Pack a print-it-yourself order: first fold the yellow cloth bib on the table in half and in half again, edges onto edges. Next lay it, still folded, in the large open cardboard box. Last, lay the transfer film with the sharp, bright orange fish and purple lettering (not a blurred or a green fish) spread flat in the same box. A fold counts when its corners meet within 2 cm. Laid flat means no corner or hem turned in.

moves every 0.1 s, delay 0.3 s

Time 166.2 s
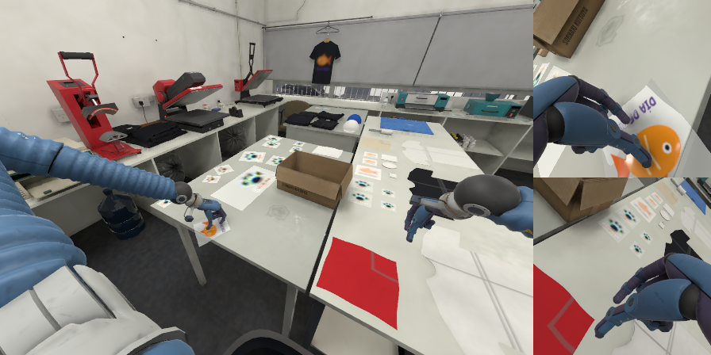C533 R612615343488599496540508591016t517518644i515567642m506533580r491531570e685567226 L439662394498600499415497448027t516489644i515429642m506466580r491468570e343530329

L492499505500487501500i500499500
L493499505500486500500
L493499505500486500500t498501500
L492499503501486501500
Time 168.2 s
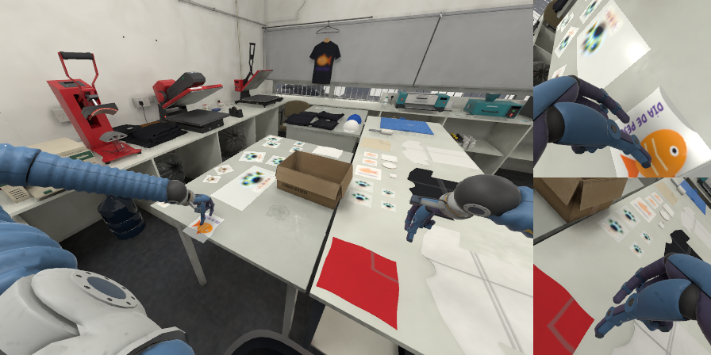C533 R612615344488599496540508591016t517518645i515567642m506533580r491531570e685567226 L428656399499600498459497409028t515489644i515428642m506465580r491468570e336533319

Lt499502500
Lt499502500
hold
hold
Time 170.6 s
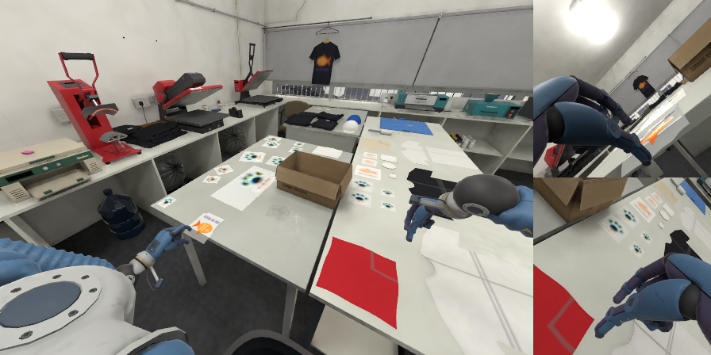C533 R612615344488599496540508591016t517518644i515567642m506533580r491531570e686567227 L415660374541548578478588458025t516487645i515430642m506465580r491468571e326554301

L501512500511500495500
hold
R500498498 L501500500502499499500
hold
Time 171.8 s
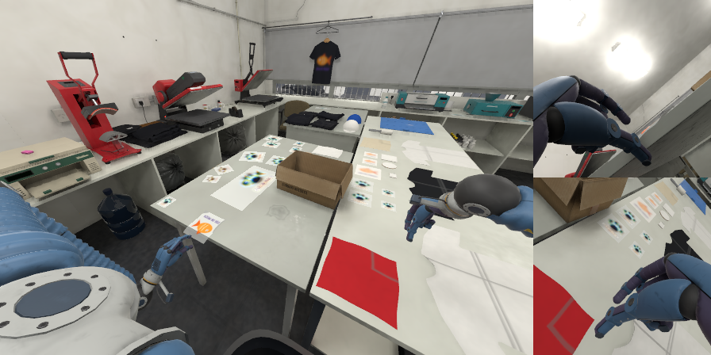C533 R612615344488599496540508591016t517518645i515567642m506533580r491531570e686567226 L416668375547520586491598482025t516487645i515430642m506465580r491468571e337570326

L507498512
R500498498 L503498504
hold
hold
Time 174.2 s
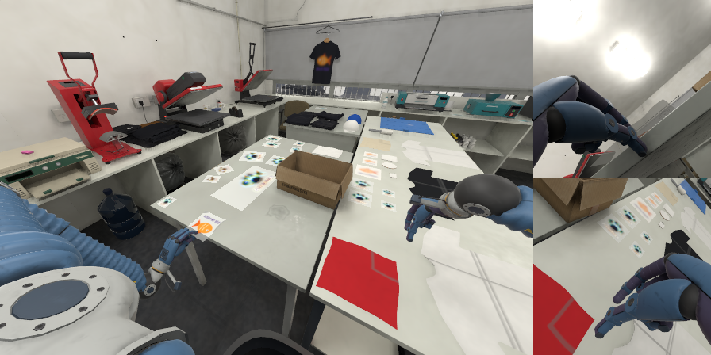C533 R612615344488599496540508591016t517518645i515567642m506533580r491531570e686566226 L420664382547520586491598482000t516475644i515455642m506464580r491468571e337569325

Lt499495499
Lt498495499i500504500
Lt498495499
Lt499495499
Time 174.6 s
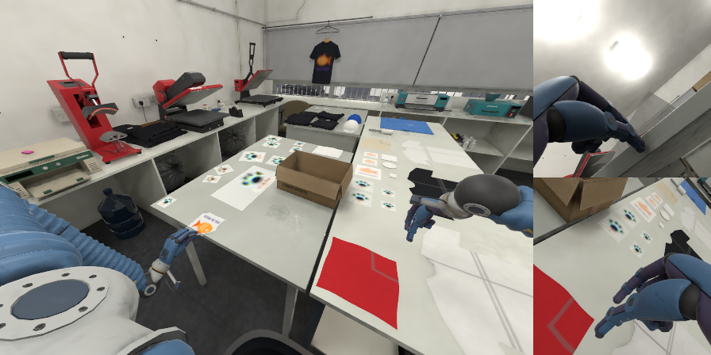C533 R612615344488599496540508591016t517518644i515567642m506533580r491531570e686566226 L420664382547520586491598482000t517470644i515454642m506464580r491468571e337569325

Lt499499500
Lt499494500i502509496m500501498r500500498
Lt499492499i502511495m500500496r500500496
hold
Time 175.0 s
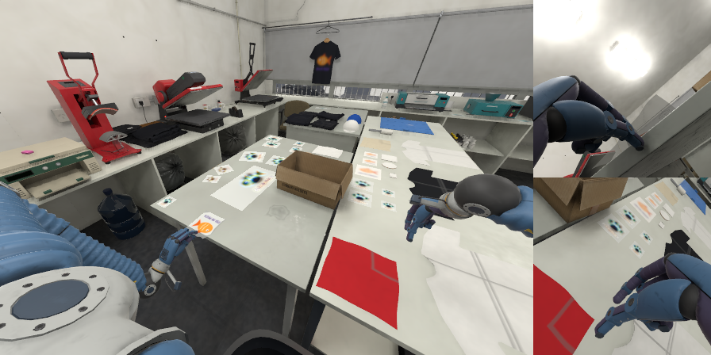C533 R612615344488599496540508591016t517518644i515567642m506533580r491531570e686566226 L420664382547520586491598482000t516469644i515454644m506464580r491468571e337569325

Lm500500496r500500496
Lt499492500m500500496r500499496
hold
Lm500500496r500499497
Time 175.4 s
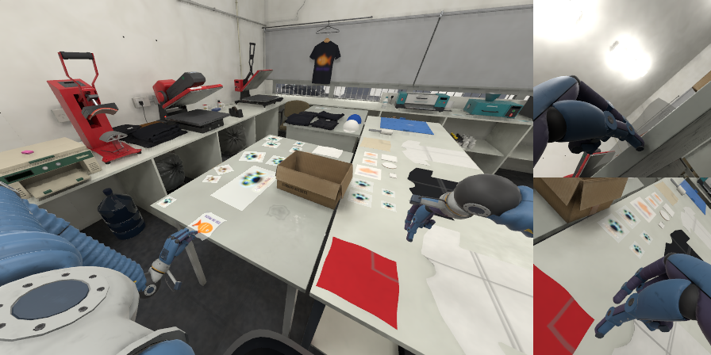C533 R612615344488599496540508591016t517518644i515567642m506533580r491531570e686566226 L420664382547520586491598482000t516469644i515455644m506464578r491468566e337569325

Lr500499497
L501492499498500502500r500499497
L501484500495500503500m501500496r500499498
Re500501501 L501473502491500505500e482472467
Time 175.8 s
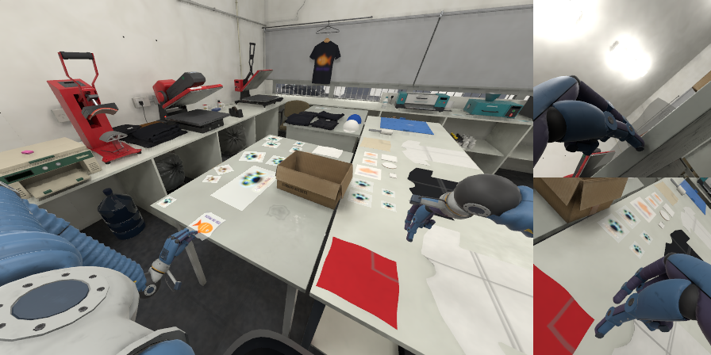C533 R612615344488599496540508591016t517518644i515567642m506533580r491531570e686566226 L420664382547520586491598482000t516469644i515455643m506463576r491467562e337569325

L504465506487500508500r500499499
L506462510484500510500m500500496
L508463513482500510500
L510465516482500509500
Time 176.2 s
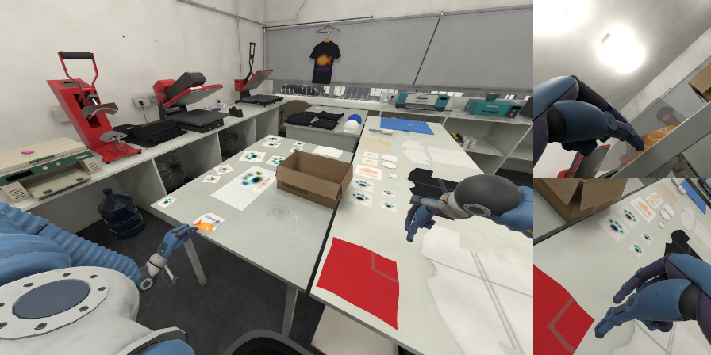C533 R612615343488599496540508591016t517518644i515567642m506533580r491531570e686567225 L421656384545535582483594470000t516469644i515455643m506463576r491466560e330558311

L512466518482501509500
L514467521482501510500m500500496
L515466522483500510500
L516468521484500509500
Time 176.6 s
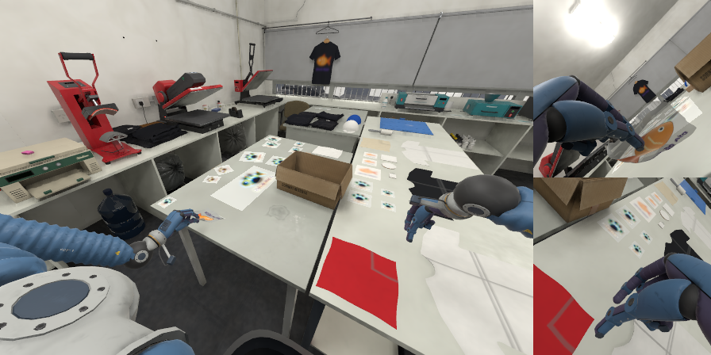C533 R612615344488599496540508591016t517518644i515567642m506533580r491531570e685567226 L424644391538561570471580447000t516469644i515455643m506463575r491465559e324545294

L516471519486501508500
L517474517488501507500m501500496
L517476517489500506500
L517478518490500505500e512482524
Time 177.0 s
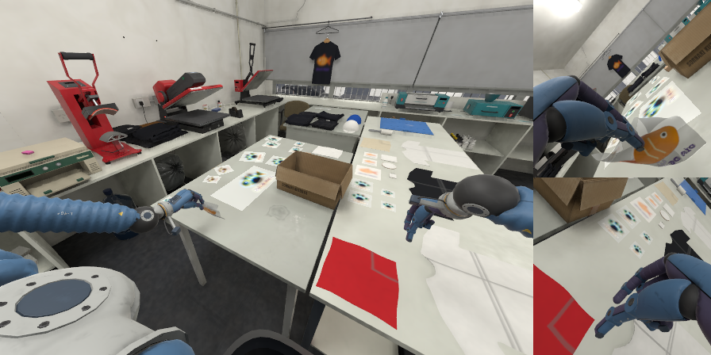C533 R612615344488599496540508591016t517518644i515567642m506533580r491531570e686567226 L430633399529580553461560430000t516470644i515455643m506463574r491465559e325537291

L517478518491500505500e512484524
L518477517491500505500e515482526
L517477517491500506500e516479527
L517479517491500505500e518481528
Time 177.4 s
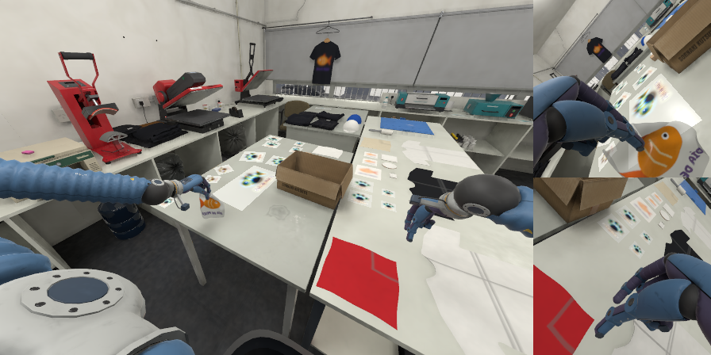C533 R612615344488599496540509591016t517518645i515567642m506533580r491531570e685567226 L436624406522589539456545422000t516470644i515455643m507463573r491465559e330528301

L518479517491500505500e518480527
L517480516491501505500e519482526
L516481514492501504500e519485524
L511486509495500503500e512492516
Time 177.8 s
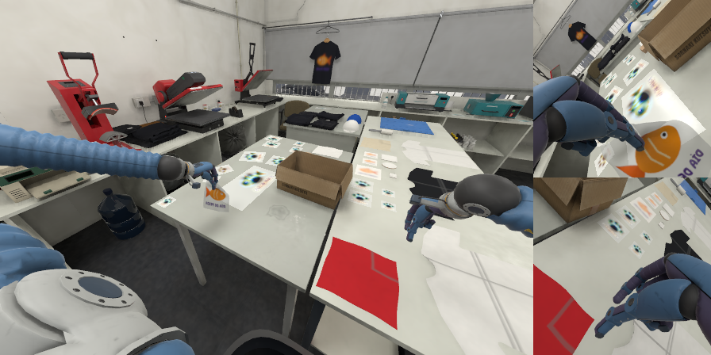C533 R612615344488599496540508591016t517518644i515567642m506533580r491531570e685567226 L443616414514595526453530417000t516469644i515455643m507463573r491465559e338518312

L504493502498500501500e504499507
hold
hold
hold
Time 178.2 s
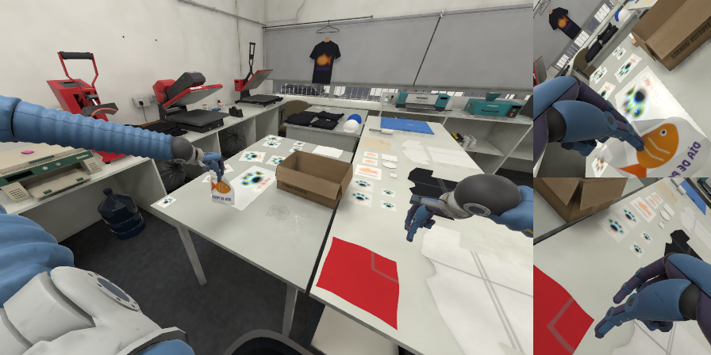C533 R612615343488599496540509591016t517518644i515567642m506533580r491531570e685567225 L447612417510598518451521415000t516469644i515456643m507463573r491465559e342513318

hold
L501498499
hold
hold
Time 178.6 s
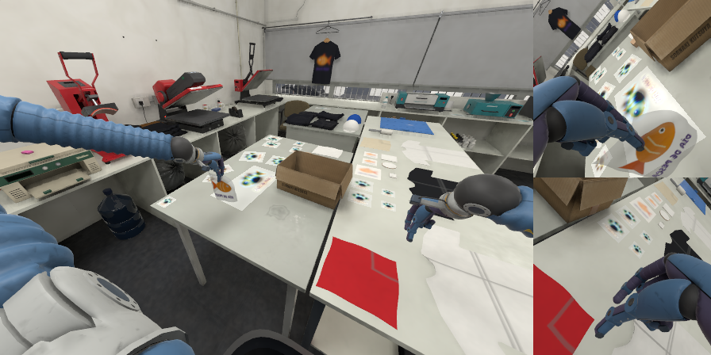C533 R612615344488599496540508591016t517518644i515567642m506533580r491531570e685567226 L448612417510598518451521415000t516469644i515456643m507463573r491465559e343513318

hold
hold
hold
hold
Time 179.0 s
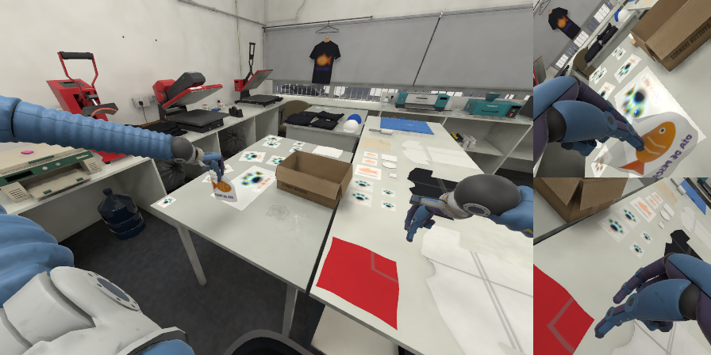C533 R612615344488599496540508591016t517518644i515567642m506533580r491531570e685567226 L448612417510598518451521415000t516469644i515456643m507463573r491465559e343513318

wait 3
Le499506502
Le495514501
Le492520501
Le491522500
Le492523501
Le493522501
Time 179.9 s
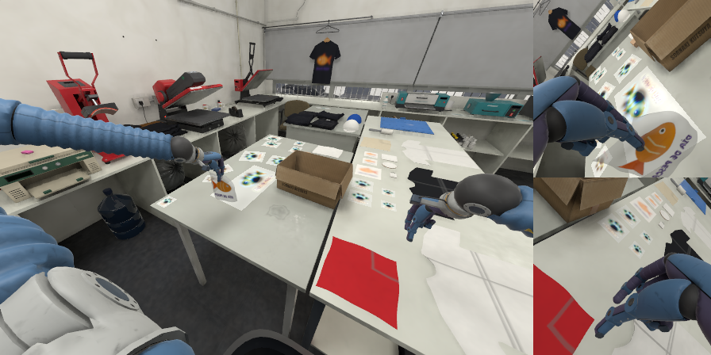C533 R612615343488599496540508591016t517518644i515567642m506533580r491531570e685567226 L447611417510598518451521415000t516469644i515456643m507463573r491465559e341517318

Le493523501
Le494522501
Le495520501
Le495520501
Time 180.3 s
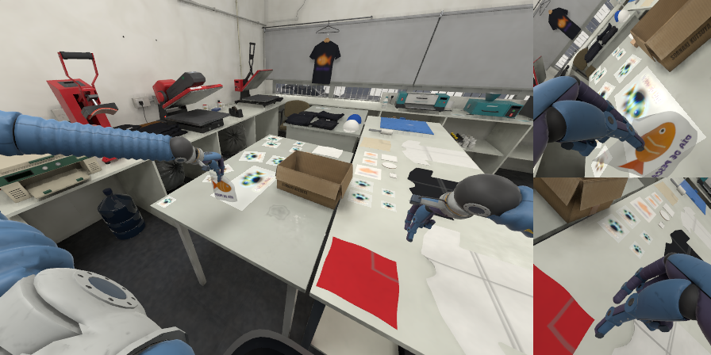C533 R612615343488599496540508591016t517518645i515567642m506533580r491531570e685567226 L448612417510598518451521415000t516469644i515456643m507463573r491465559e337526317

Le495521501
L501497499e497519502
L509493503e500522509
L518486508499500501500
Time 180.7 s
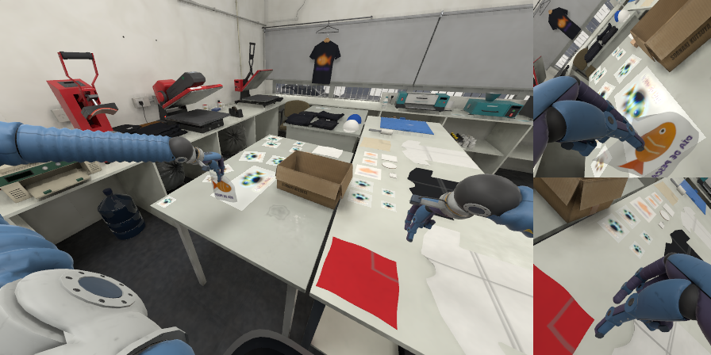C533 R612615344488599496540508591016t517518644i515567642m506533580r491531570e685567226 L448612417510598518451521415000t516469644i515456643m507463573r491465559e335533316

L527478514
L533475518499501501500
L536474519499501501500
L535474519499501501500
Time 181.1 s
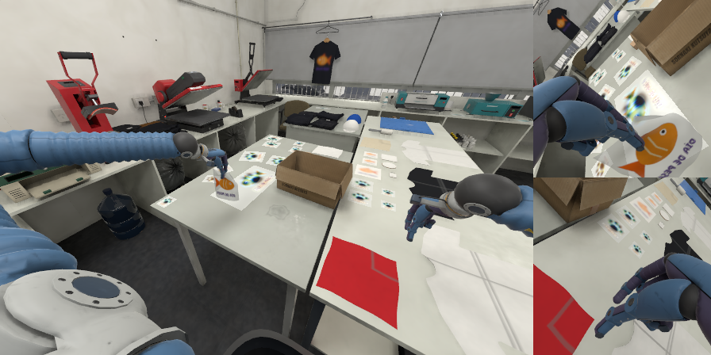C533 R612615344488599496540508591016t517518645i515567642m506533580r491531570e685567226 L454606421510598517451520415000t516469644i515456643m507463573r491465559e336545323

L535475519e542572546
L538475520499500501500e549559547
L541474521499501501500
L543476523
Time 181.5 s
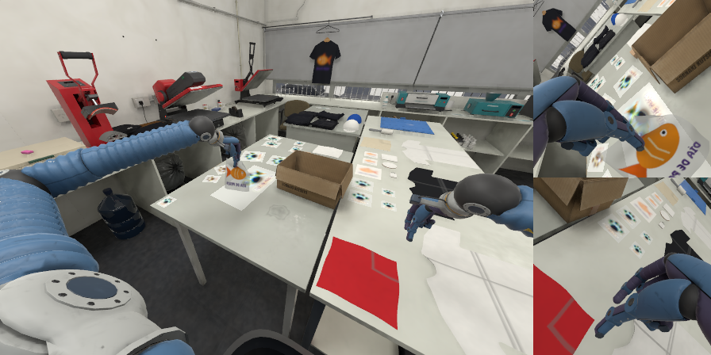C533 R612615343488599496540508591016t517518644i515567642m506533580r491531570e685567225 L469597430509598515449518415000t516469644i515456643m507463573r491465559e349577341

L544478525500501501500
L544481526
L544483526500500501500
L544485527500500501500
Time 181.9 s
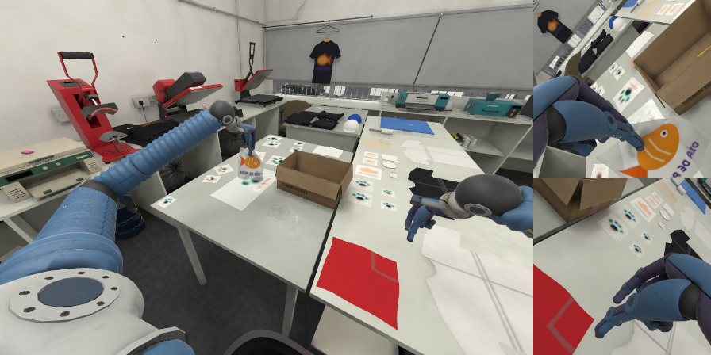C533 R612615343488599496540509591016t517518644i515567642m506533580r491531570e685567225 L486587440508599513448515416000t517469644i515456643m507463573r491465559e373593360

L544487527500501501500
L544489528
L544491529500500500500
L544494529
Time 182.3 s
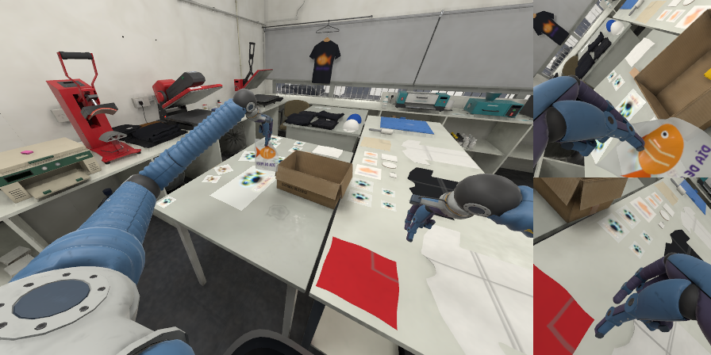C533 R611615343488599496540508591016t517518644i515567642m506533580r491531570e685567225 L505582452507599511447513416000t517469644i515456643m507463573r491465559e397595374

L544496529500500500500e550491516
L543498530
L543498530501500500500
L543500531501500500500e558495509
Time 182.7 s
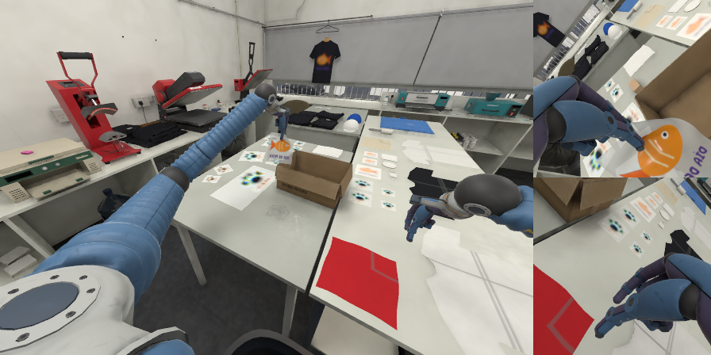C533 R611615343488599496540508591016t517518644i515567642m506533580r491531570e685567225 L524579465507599509447512416000t517469644i515456643m507463573r491465559e419592383

L543500531
L543501531501500500500
L541505530
L537515528
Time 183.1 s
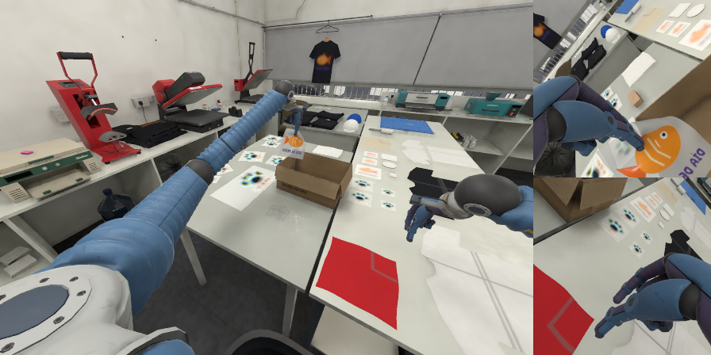C533 R611615343488599496540508591016t517518644i515567642m506533580r491531570e684567225 L542579479506599508446511416000t517469644i515456643m507463573r491465559e442588387

L529527525502500500500
L518540519503500499500
L509549514
L503554510502500498500
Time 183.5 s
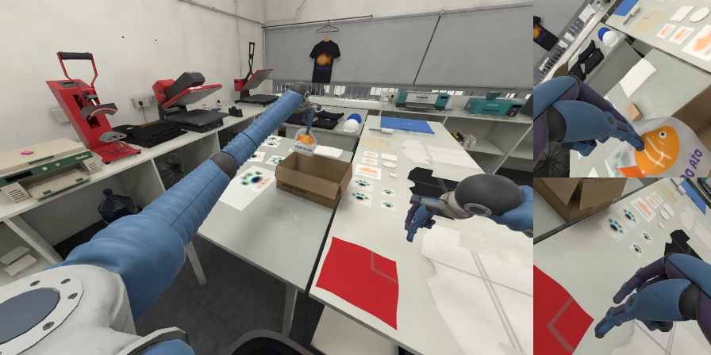C533 R611615343488599496540508591016t517518645i515567642m506533580r491531570e684566225 L559585491505599509445510417000t517469644i515456643m507463573r491465559e461583387

L502554507e503523494
L501554505502500499500
L501548504
L501540503
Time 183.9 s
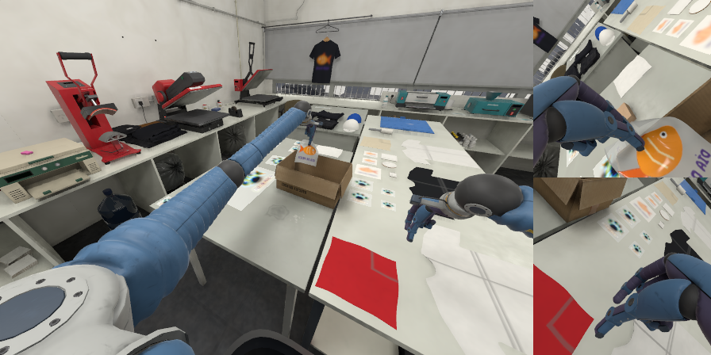C533 R611615343488599496540508591016t517518644i515567642m506533580r491531570e684566225 L563608496507599511445513417000t517469644i515456643m507463573r491465559e464592385

L501526502
L499512500
hold
L498498499
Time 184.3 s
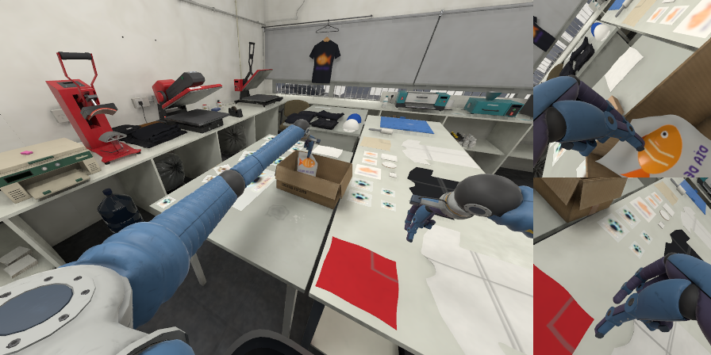C533 R611615343488599496540508591016t517518644i515567642m506533580r491531570e684567225 L564625498507599512445514417000t517469644i515456643m507463573r491465559e465599383

hold
hold
hold
L498498500
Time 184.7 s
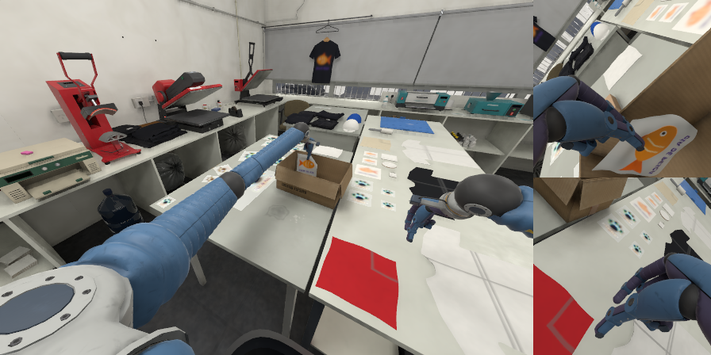C533 R611615343488599496540508591016t517518644i515567642m506533580r491531570e684567225 L564626498508599512446514417000t517469644i515456643m507463573r491465559e465600383

hold
hold
hold
hold
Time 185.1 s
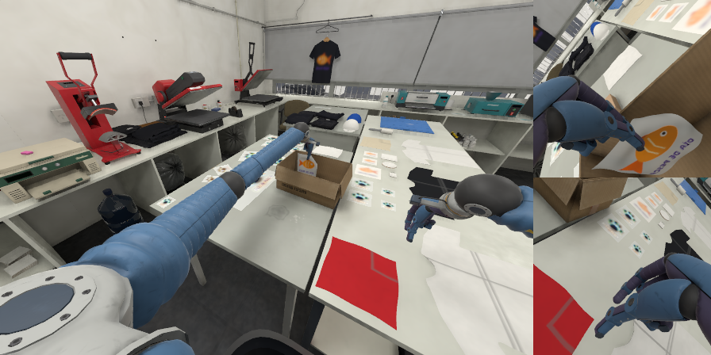C533 R611615343488599496540508591016t517518644i515567642m506533580r491531570e684567225 L563626498507599512446514417000t517469644i515456643m507463573r491465559e464600383

hold
hold
L497505496498500501500
L495511493497500502500
L493515490496500502500
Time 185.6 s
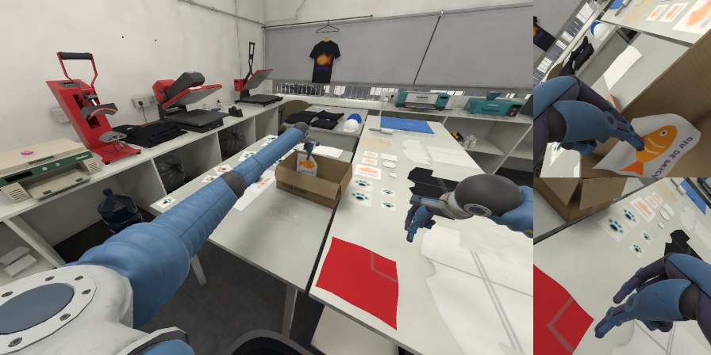C533 R611615343488599496540508591016t517518644i515567642m506533580r491531570e684567225 L563626498507599512446514417000t517469644i515456643m507463573r491465559e464600383

L490516487496500502500
L489519484497500502500
L488522483497500502500
L487524483
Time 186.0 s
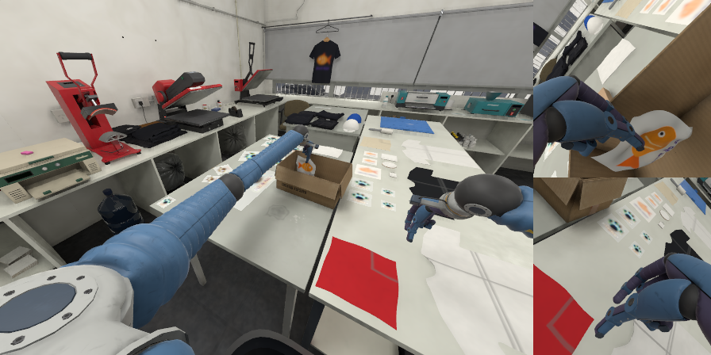C533 R611615343488599496540508591016t517518644i515567642m506533580r491531570e684567225 L561632494505600507445508417000t517469644i515456643m507463573r491465559e462603382

L487525482498500501500
L488526482498500502500e486514495
L488524483497500502500
L489521483
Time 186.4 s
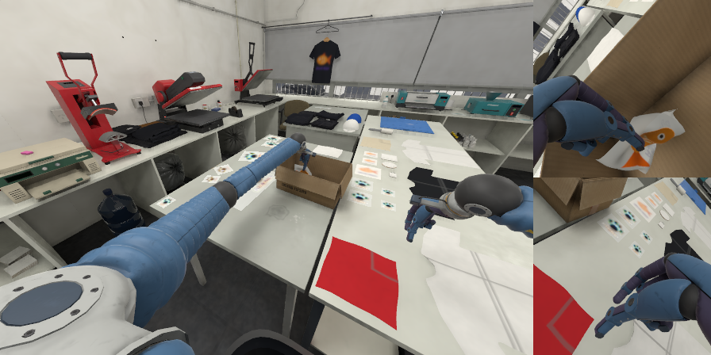C533 R611615343488599496540508591016t517518645i515567642m506533580r491531570e684567225 L556643486502600504445505417000t517469644i515456643m507463573r491465559e455611379

L489517485498500501500
L491513487497500501500
L494509490496500502500
L496505494
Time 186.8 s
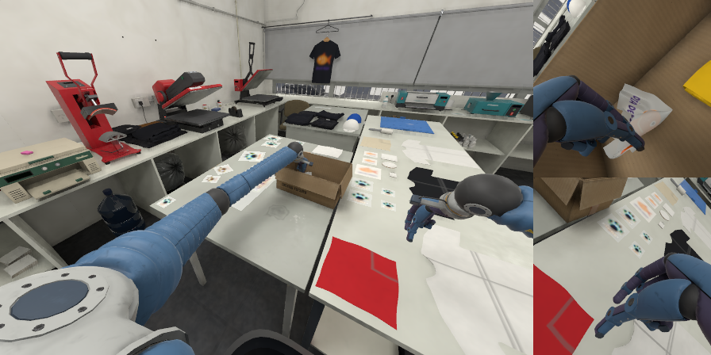C533 R611615343488599496540508591016t517518644i515567642m506533580r491531570e684567225 L551653479500600501445501416000t517469644i515456643m507463573r491465559e447617377

hold
hold
hold
hold
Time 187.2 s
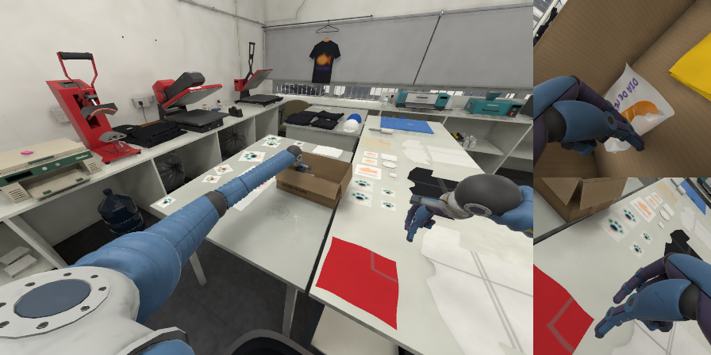C533 R611615343488599496540508591016t517518644i515567642m506533580r491531570e684567225 L550656477498600498445497416000t517469644i515456643m507463573r491465559e446618377

hold
hold
hold
hold
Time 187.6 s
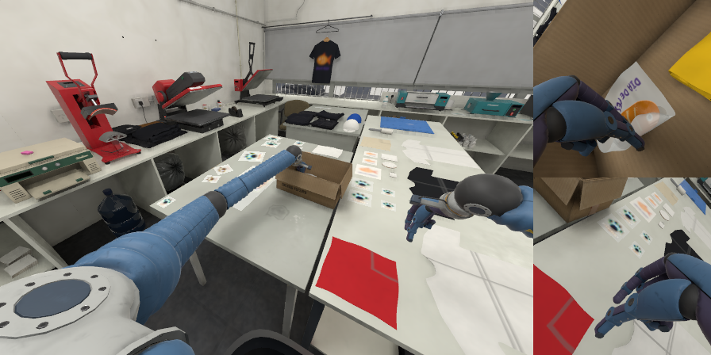C533 R611615343488599496540508591016t517518644i515567642m506533580r491531570e684567225 L550656477498600498445497416000t517469644i515456643m507463573r491465559e446618377

hold
hold
hold
hold
